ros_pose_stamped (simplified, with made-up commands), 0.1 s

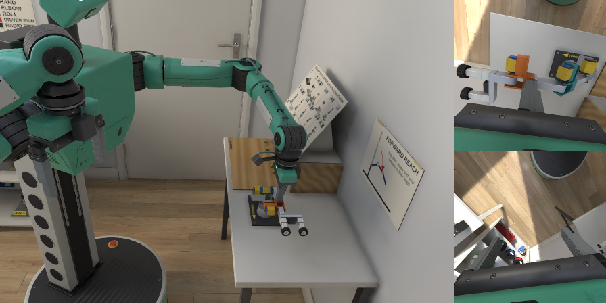R 400 -360 524, 1 -1 -100, 0 100 -1, 110. L 677 135 210, -1 0 -100, -43 90 0, 0. Base. Camera 822 -742 903, -30 79 -53, 92 39 6
right_pose: {position: {x: 0.3996, y: -0.3605, z: 0.5237}, orientation: {x: -0.001, y: 1.000, z: -0.003, w: 0.005}}
right_gripper: {position: 0.1100}
left_pose: {position: {x: 0.6770, y: 0.1348, z: 0.2099}, orientation: {x: 0.222, y: -0.975, z: 0.000, w: 0.003}}
left_gripper: {position: 0.0000}
base: {forward: 0.0000, left: 0.0000, turn_left: 0.000}

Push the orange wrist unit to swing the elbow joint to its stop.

right_pose: {position: {x: 0.3989, y: -0.3606, z: 0.5241}, orientation: {x: -0.001, y: 1.000, z: -0.003, w: 0.006}}
left_pose: {position: {x: 0.6774, y: 0.1331, z: 0.2011}, orientation: {x: 0.221, y: -0.975, z: 0.001, w: 0.002}}
left_gripper: {position: 0.0002}
base: {forward: 0.0001, left: -0.0001, turn_left: 0.000}
